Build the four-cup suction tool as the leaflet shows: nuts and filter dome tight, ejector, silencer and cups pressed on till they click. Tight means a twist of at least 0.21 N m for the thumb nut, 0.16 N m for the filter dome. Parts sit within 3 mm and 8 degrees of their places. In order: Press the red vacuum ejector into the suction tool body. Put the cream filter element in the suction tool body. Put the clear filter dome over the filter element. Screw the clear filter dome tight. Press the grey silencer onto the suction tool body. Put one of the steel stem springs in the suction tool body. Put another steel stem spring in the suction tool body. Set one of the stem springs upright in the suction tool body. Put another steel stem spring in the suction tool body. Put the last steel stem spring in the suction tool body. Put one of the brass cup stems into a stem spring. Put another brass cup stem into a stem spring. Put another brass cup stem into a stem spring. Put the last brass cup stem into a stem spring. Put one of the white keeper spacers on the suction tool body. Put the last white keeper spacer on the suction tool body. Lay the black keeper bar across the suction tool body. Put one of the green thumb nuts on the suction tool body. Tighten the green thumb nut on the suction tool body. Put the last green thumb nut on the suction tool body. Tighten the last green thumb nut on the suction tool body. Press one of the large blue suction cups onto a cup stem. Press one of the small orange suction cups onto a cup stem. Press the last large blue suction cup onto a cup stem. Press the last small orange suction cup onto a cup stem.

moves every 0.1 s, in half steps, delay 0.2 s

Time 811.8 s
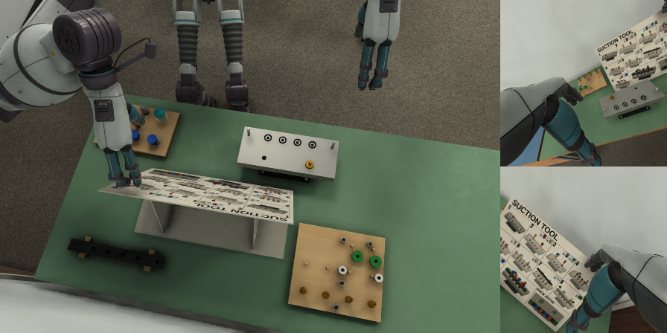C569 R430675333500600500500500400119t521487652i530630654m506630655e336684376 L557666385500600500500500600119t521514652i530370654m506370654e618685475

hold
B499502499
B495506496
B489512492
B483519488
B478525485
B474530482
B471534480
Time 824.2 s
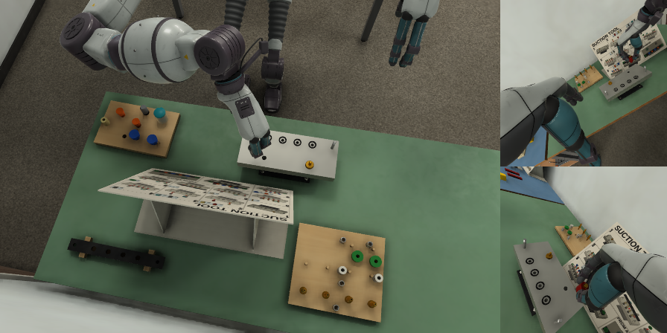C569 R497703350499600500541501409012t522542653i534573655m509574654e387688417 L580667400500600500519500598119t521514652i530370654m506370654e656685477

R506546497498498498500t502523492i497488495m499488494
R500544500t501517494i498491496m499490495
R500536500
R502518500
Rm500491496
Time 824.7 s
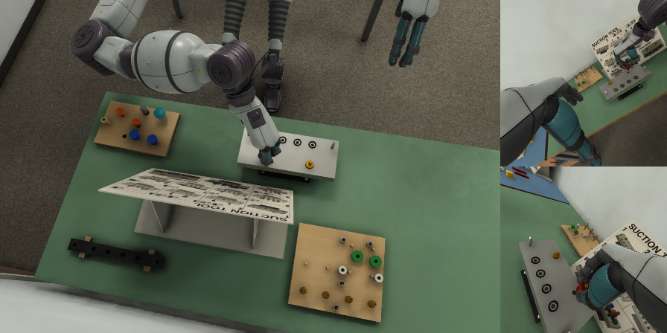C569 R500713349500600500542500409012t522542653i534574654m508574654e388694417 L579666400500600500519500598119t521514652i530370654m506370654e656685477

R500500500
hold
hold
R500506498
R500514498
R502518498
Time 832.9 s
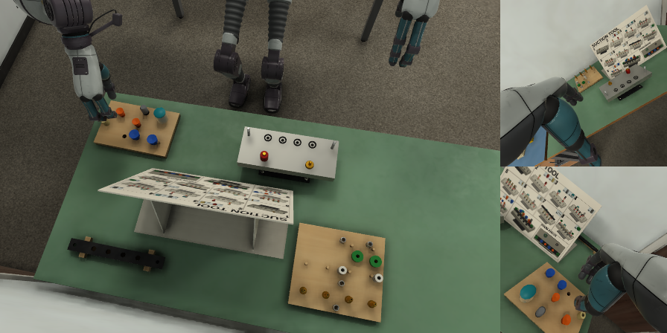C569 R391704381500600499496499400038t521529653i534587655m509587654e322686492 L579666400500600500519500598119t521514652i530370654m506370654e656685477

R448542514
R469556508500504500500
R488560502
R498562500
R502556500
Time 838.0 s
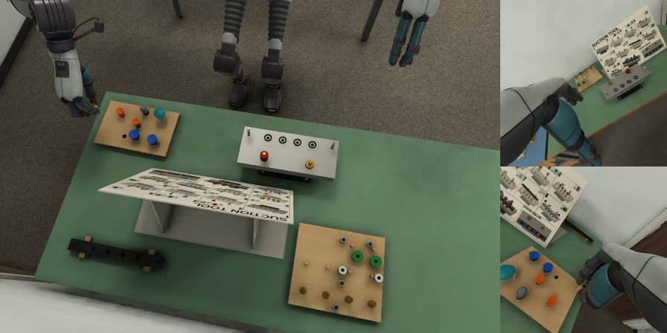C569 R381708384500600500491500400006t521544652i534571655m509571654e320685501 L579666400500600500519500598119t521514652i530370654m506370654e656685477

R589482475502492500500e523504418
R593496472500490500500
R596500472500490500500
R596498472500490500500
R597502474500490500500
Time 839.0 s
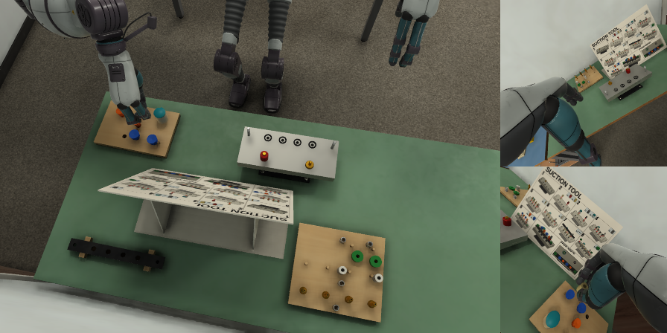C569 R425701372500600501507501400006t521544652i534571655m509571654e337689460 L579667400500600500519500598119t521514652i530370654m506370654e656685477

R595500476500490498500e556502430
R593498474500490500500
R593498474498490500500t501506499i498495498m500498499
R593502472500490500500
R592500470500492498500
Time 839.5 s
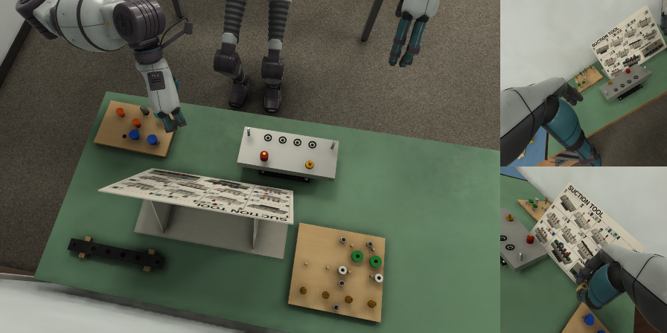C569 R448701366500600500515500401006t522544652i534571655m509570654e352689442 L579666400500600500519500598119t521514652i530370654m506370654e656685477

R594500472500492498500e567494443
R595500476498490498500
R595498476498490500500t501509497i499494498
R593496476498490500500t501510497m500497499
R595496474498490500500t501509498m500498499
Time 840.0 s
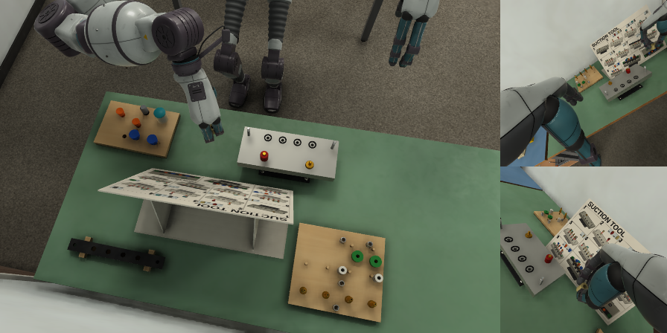C569 R472701359500600500523500403007t522543653i533571654m509570654e369689427 L579666400500600500519500598119t521514652i530370654m506370654e656685477

R593496474498490498500t501507498e573488456
R593498474500492498500e574486460
R593498472500492498500t502509498m500497499e575488464
R593500474498490498500t502510497i499493498e579492465
R593502474498490500500e578494469
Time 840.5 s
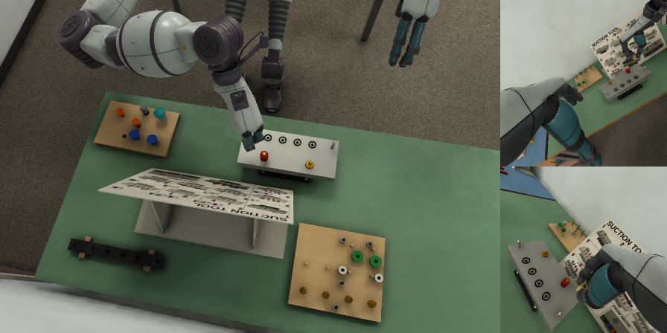C569 R495700352500600501531501405007t521544653i533571654m509571654e389686416 L579666400500600500519500598119t521514652i530370654m506370654e656685477

R593502474498490500500m500496498e578492471
R591498475498492498500e579488475
R589502475498492498500e578492479
R585504476498492498500e574494482
R568516481500492498500e557502487
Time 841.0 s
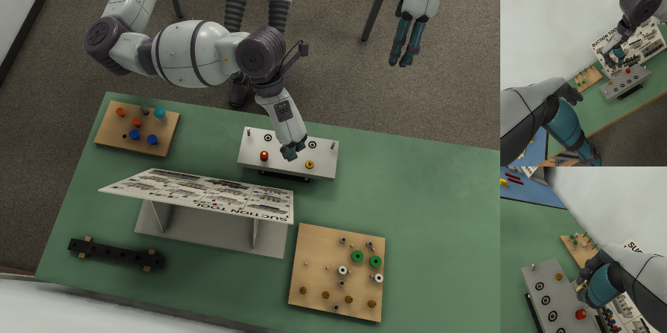C569 R519700346499600501538501408006t522544653i534571655m509571654e409683409 L580666400500600500519500598119t521514652i530370654m506370654e656685477

R544530488
R519538492498498498500
R506546499
R500544500
R500536500
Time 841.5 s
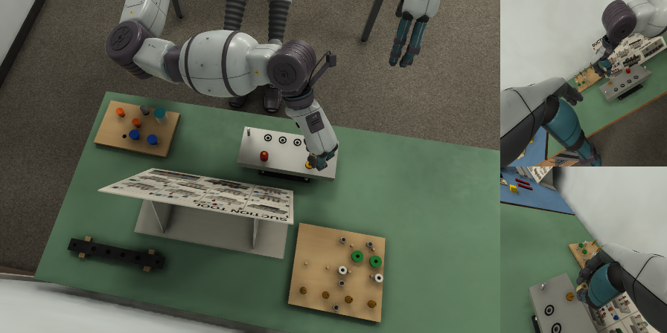C569 R531706342500600500542500409006t522544653i534571655m509571654e417687407 L580666400500600500519500598119t521514652i530370654m506370654e656685477

R500522500
hold
hold
hold
R498500500
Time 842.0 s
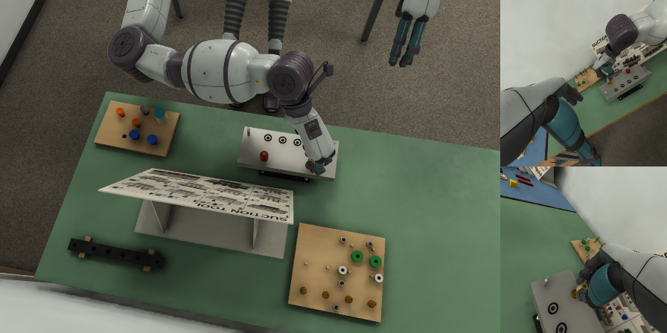C569 R532712342500600500542500409006t522544653i534571655m509571654e417690408 L580666400500600500519500598119t521514652i530370654m506370654e656685477

R498502500498500498500
R498504500497500496500
R498504502497500496500
R498504502497500496500
R498506502
R498508500
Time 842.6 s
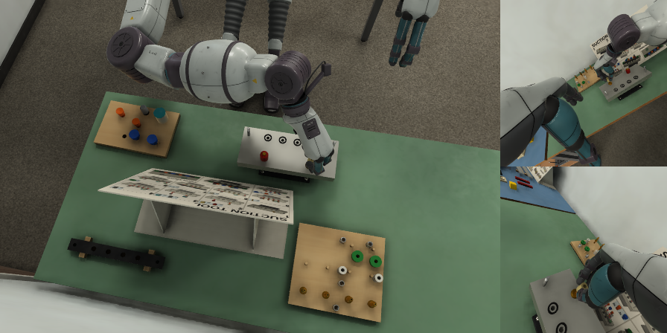C569 R531713343502600498542497409006t522544653i534571655m509571654e415691408 L579666400500600500519500598119t521514652i530370654m506370654e656685477

R500510500
R500512500
R502514500
R500512500
R500512500
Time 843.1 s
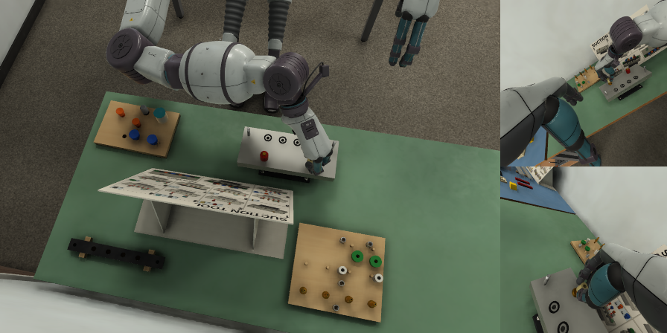C569 R531715343503600497542496409006t522544653i534571655m509571654e414693409 L580666400500600500519500598119t521514652i530370654m506370654e656685477

R500510500
R500510500
R500506500
hold
hold
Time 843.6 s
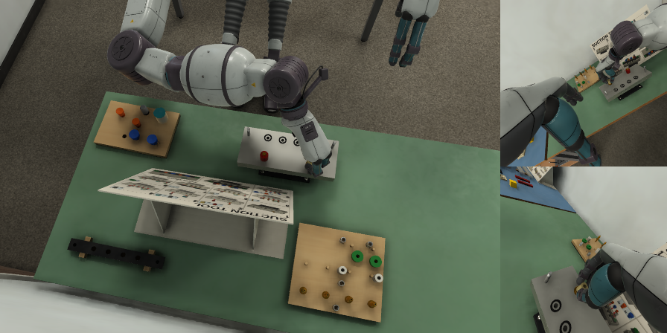C569 R531718343503600497542496409006t522544653i534571655m509571654e414695409 L579666400500600500519500598119t521514652i530370654m506370654e656685477

Rt500505499i499496499m500498500
Rt500499500i500499500m500499500
Ri500501500m500501500
hold
Rt500499500i500501500m500502500
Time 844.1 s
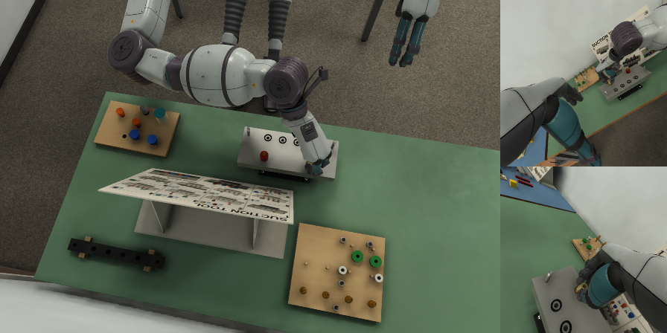C569 R531718343503600497542496409009t521542653i534572655m509571654e414695409 L580666400500600500519500598119t521514652i530370654m506370654e656685477

Ri500502500m500502500
Rt500495500i500506500m500506500
Rt500492500i500511499m500510500
Rt500492500m500509500
Ri500506500
Ri500501500
hold
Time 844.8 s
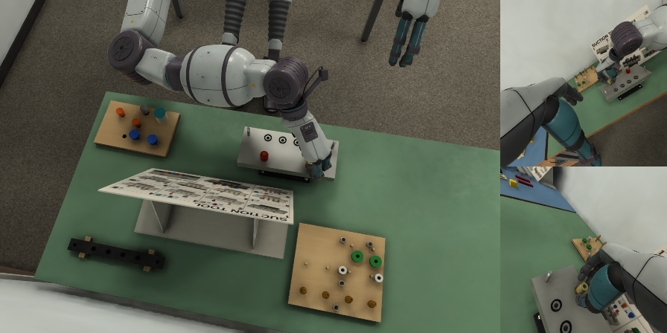C569 R531718343503600497542496409029t521534653i534584654m509583654e414695409 L579666400500600500519500598119t521514652i530370654m506370654e656685477

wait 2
R500484500e498486498
R500468500e499476496
R500450500e503468495
R500446502e505470495
R496442503e501468496
R489448506t500498500i500502500m500502500e493472497
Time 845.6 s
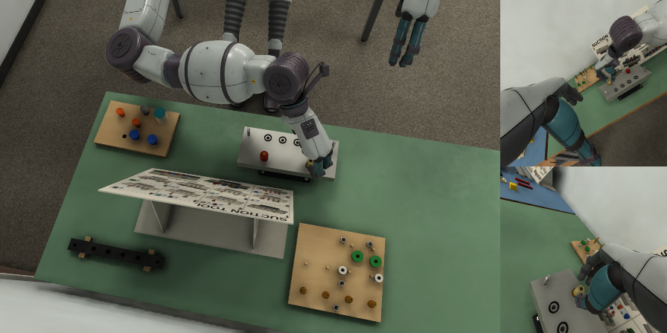C569 R531711343503600497542496409029t521533653i534583654m509583654e415689408 L579666400500600500519500598119t521514652i530370654m506370654e656685477

R470452512t500494500i500505500m500506500e476478502
R449464520t500491500i500509500m500509500e455488508
R428480528t500490500i499509500m500509500e434498515
R417492534e422508521
R411502535502500502500e418512528
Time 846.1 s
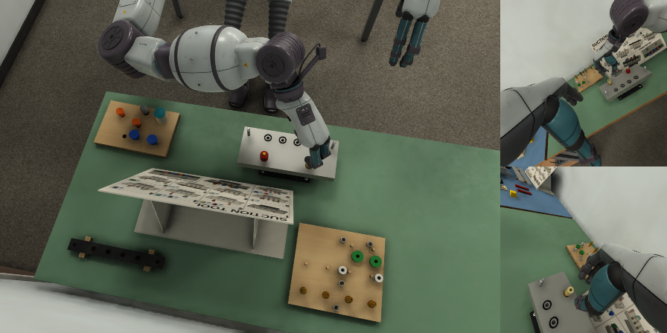C569 R524700346503600497542496409043t521527653i534590654m509590654e407685409 L580667400500600500519500598119t521514652i530370654m506370654e656686477

R409504535e418512532
R411504535e419512534
R411504535e419512536
R411500535e422508539
R411500537504500501500e423506543
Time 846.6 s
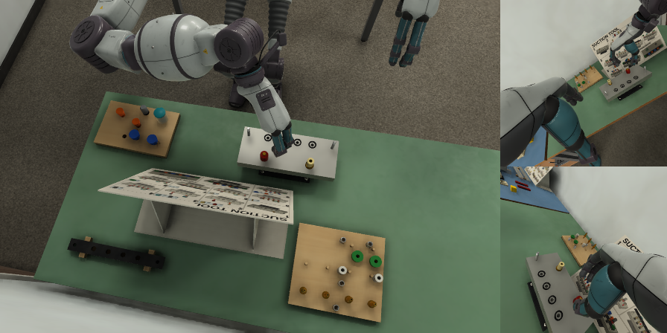C569 R502700355502600497542496409052t521522653i533594654m509594654e386689417 L580667400500600500519500598119t521514652i530370654m506370654e656686477

R411500537
R411504537
R411506535502500502500
R409504535
R409504535502500502500e426500559
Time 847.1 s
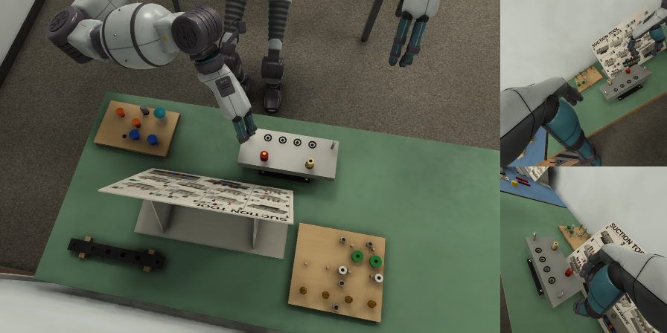C569 R480700364502600498542497409052t521522653i533594654m509594654e366691430 L580667400500600500519500598119t521514652i530370654m506370654e656686477

R411504535e428498562
R411502535502500502500e431498566
R409500535502500502500e434498569
R409500537e436498573
R413498537502500502500e441496574
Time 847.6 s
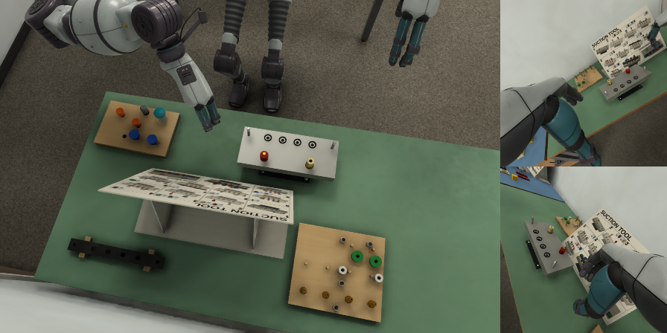C569 R457701373501600498542498409052t521522653i533594654m509594654e348692446 L580666400500600500519500598119t521514652i530370654m506370654e656686477

R415498536e445494575
R417502534e447494577
R415506534502500502500e448496583
R416508532e453494584
R432522527
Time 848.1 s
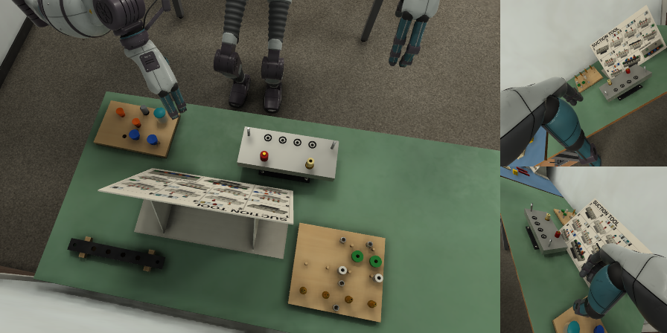C569 R436701382501600499542499409052t521522653i533594654m509594654e334691466 L580667400500600500519500598119t521514652i530370654m506370654e656686477

R453540519
R474552511
R487558505
R494560501
R498558500
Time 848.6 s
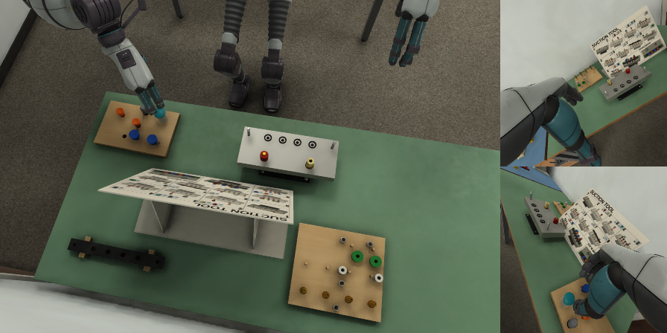C569 R422709387500600500542500409052t521522653i533594654m509594654e327693481 L579666400500600500519500598119t521514652i530370654m506370654e656685477

R500548500
R502538500
R502520500
hold
R500500500
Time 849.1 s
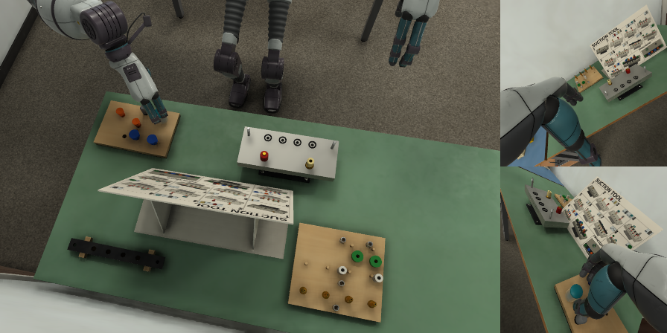C569 R422721387500600500542500409052t521522653i533594654m509594654e327698483 L579666400500600500519500598119t521514652i530370654m506370654e656685477

hold
hold
R500512500t500504500i500498500m500497500
R502524500t500503500i501500500m500499500e498502502
R502532500t501506500i500498500m500498500e499504504
R502530500t500502500m500498500
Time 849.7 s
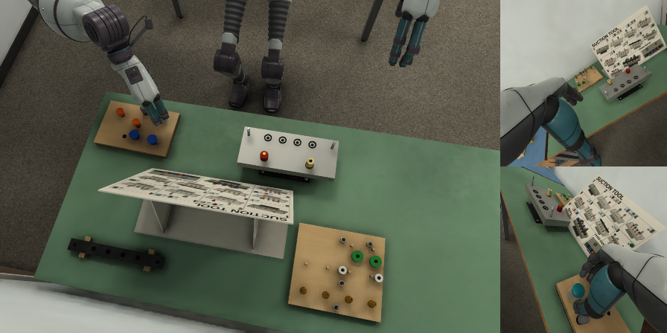C569 R422724387500600500542500409048t521524653i533593654m509592654e327698484 L580666400500600500519500598119t521514652i530370654m506370654e656685477

R500528500i500499500m500499500
R500526500t500505499i500498500m500497499
R500516500t500499500m500499500
Rt500502500i500499500m500499500
Rt500497501m500501501
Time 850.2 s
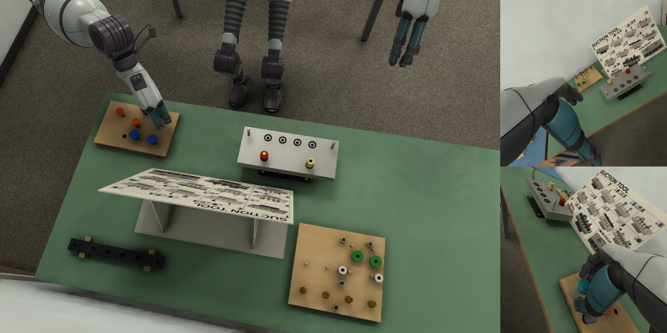C569 R422730387500600500542500409041t522529653i533591654m509590654e327700485 L579666400500600500519500598119t521514652i530370654m506370654e656685477

hold
R500500500
Rt500503500i500498501m500497500
Rt500506500i500496501m500495500
Ri500496500m500495500
Rt500505500i500494500m500495500
Rt500504500i500494500m500495500
Rt500504500i500495500m500495500
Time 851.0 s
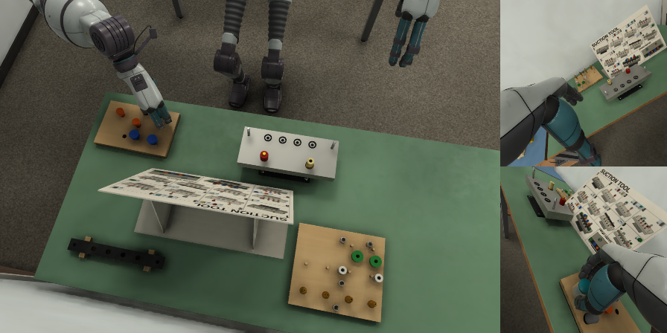C569 R422731387500600500542500409035t521531653i533587655m509586655e327700485 L579666400500600500519500598119t521514652i530370654m506370654e656685477

Rt500501500i500494500m500495500
Rt500504499i500497499m500498499
Rt501510497i499495498m500496498
Rt501518495i499494498m499495497
Ri499493498m499494497
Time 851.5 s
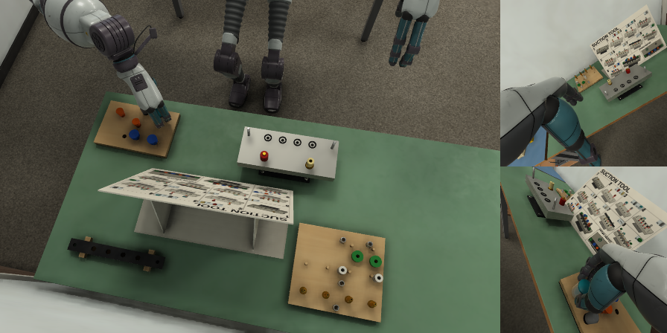C569 R423730387500600500542500409028t522533653i534582655m509581654e327700485 L580666400500600500519500598119t521514652i530370654m506370654e656685477

Rt501516496i499491498m499493498
hold
Rm500493498
hold
R500498500
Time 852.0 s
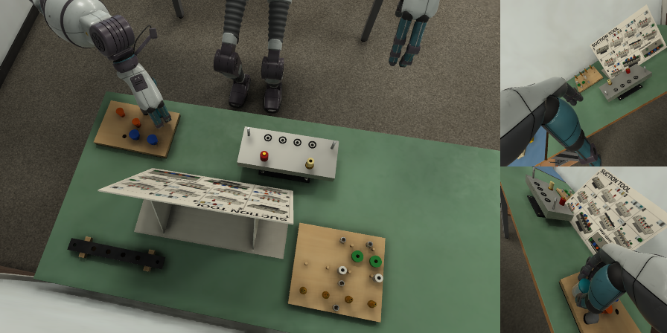C569 R423731387500600500542500409026t521535653i534582655m509581654e327700485 L579666400500600500519500598119t521514652i530370654m506370654e656685477

R500490500
R500478500
R502468500500498500500
R502462500500496500500
R502446500502490500500
R502426498502486500500
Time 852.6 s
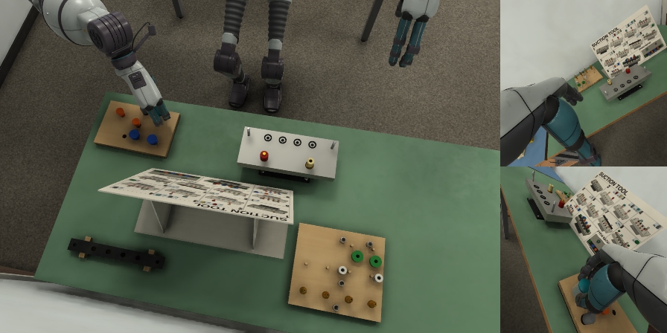C569 R423726387500600500543500410026t521535653i534582655m509581654e327699484 L579666400500600500519500598119t521514652i530370654m506370654e656685477

R502410498500484500500e503464473
R509408494500482500500e508464466
R526418489500476500500
R547436479500472500500
R570464471502468500500
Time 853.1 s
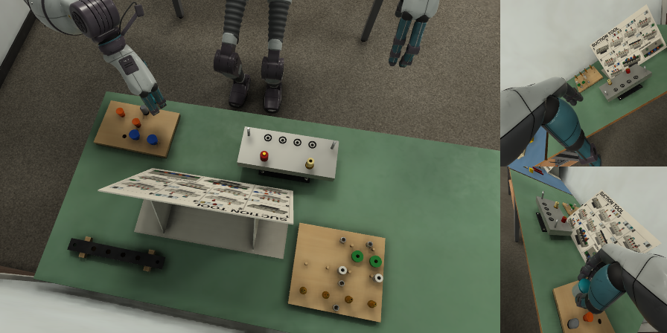C569 R424706387500600500555500416026t521535653i534582655m509581654e329691476 L579666400500600500519500598119t521514652i530370654m506370654e656685477

R583480466502468500500
R589492463500468500500
R589496465500470500500e559504416
R591498465500470500500e562502419
R591498467498470500500e564500421
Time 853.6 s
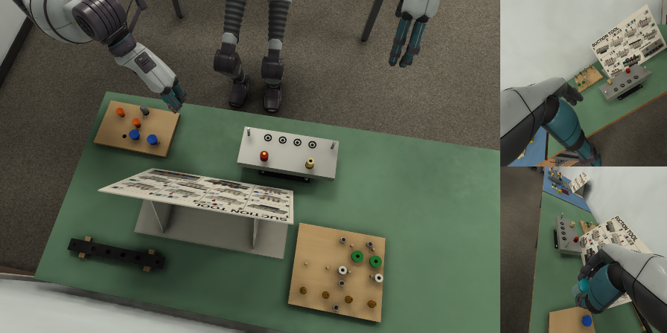C569 R442699379500600500575500434026t521535653i534582655m509581654e342693455 L580667400500600500519500598119t521514652i530370654m506370654e656685477

R591500465498468498500e569504424
R589498463500468498500
R589494463500470498500
R589496463500470500500
R589496463498470500500
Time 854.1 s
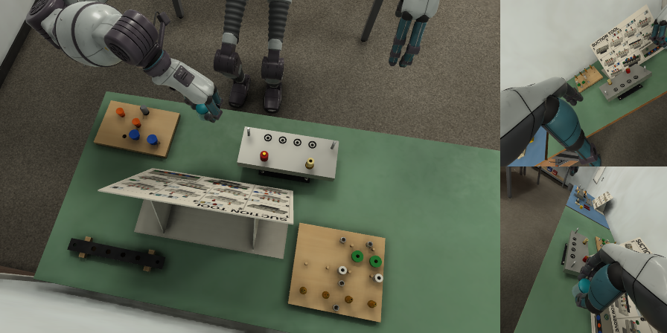C569 R465698370500600501590500457026t521535653i534582655m509581654e360693435 L579666400500600500519500598119t521514652i530370654m506370654e656685477

R588498461498470500500
R589498463500470500500e587488443
R589496463500470500500e590484447
R589494463498470498500e594484450
R591494463498470498500e599484453
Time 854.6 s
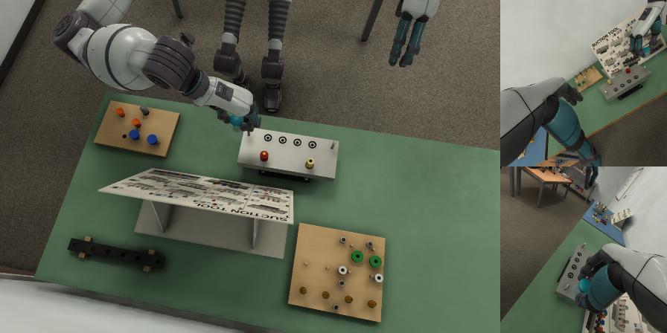C569 R487698361499600501598501482026t521535653i534582655m509581654e382691420 L579666400500600500519500598119t521514652i530370654m506370654e656685477

R589498463500470500500e602482456
R588500461500470500500e607478462
R588498461498470500500e612474467
R588494461498468498500e616470470
R589496465498470500500e615460474
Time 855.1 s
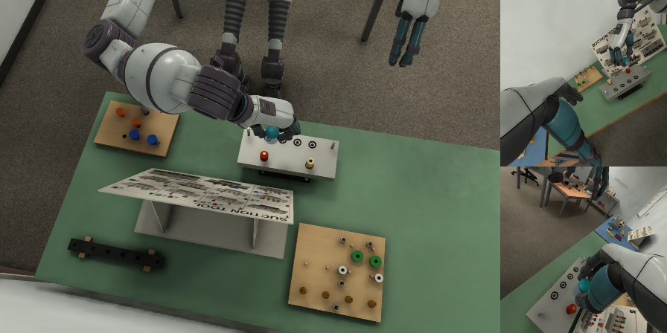C569 R509697351500600501600500509026t521535653i534582655m509581654e408685409 L579666400500600500519500598119t521514652i530370654m506370654e656685477

R583498466498472500500e605442482
R566508473498478500500e577442490
R543522482498484500500e548460497
R521540492e514484499
R507544497e492492501
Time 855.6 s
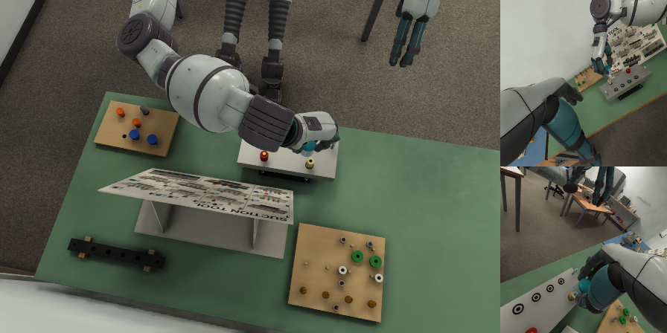C569 R529698343500600501595500532026t521535653i534582655m509581654e432674405 L580667400500600500519500598119t521514652i530370654m506370654e656685477

R500546500e480496502
R500538500e480494502
R500524500e486494501
hold
hold
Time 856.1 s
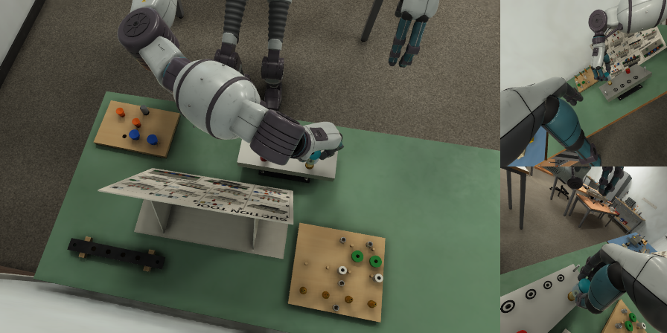C569 R531708342499600500594501534026t521535653i534582655m509581654e430672405 L579667400500600500519500598119t521514652i530370654m506370654e656685477

hold
hold
R498504498501500496500
R497510496e490500502
R498518498501500496500e490496502
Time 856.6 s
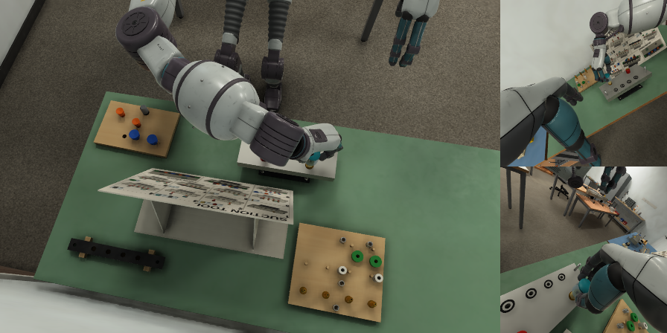C569 R531708342500600500594499534026t521535653i534582655m509581654e429672405 L580666400500600500519500598119t521514652i530370654m506370654e656685477

R500518500e492492501
R500522502e494498501
R500524500e496498501
R500518500e496492501
R498514500e496492499
